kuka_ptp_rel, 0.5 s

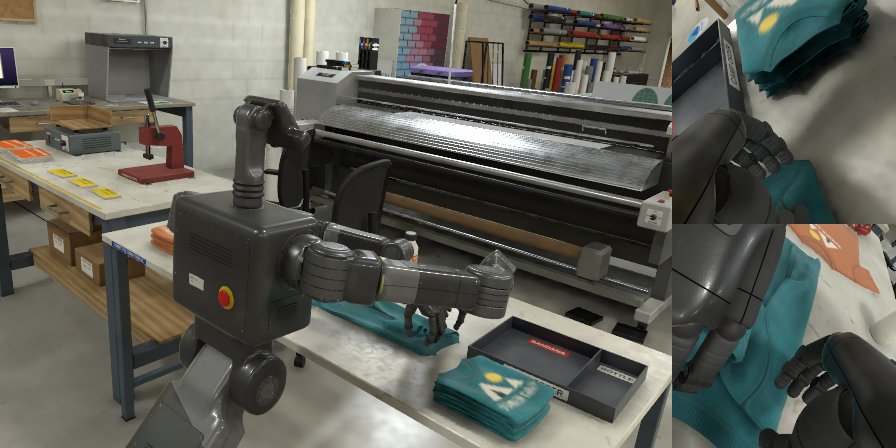R joints 83 41 -92 66 124 -64 -73, 552 -202 44, 0 3 -100, 7 100 3, 38, tips 15 20 124, 21 74 125, 4 74 125, -13 74 121, -28 76 109. L joints 77 -2 -87 75 81 -54 -11, 422 -198 43, 0 3 -100, -7 100 3, 39, tips 15 -20 124, 21 -74 125, 4 -74 125, -13 -74 122, -28 -76 109. Torso joints 280. Base. Camera -757 -922 778, 72 63 -31, 67 -74 6

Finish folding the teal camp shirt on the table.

R: PTP_REL {A1 -1.88, A2 -0.40, A3 0.40, A4 -0.94, A5 -0.35, A6 0.83, A7 -1.32}
R: GRIP(38.5)
L: PTP_REL {A1 -1.72, A2 -0.28, A3 -0.62, A4 -1.27, A5 -0.88, A6 1.18, A7 -1.07}
L: GRIP(38.9)
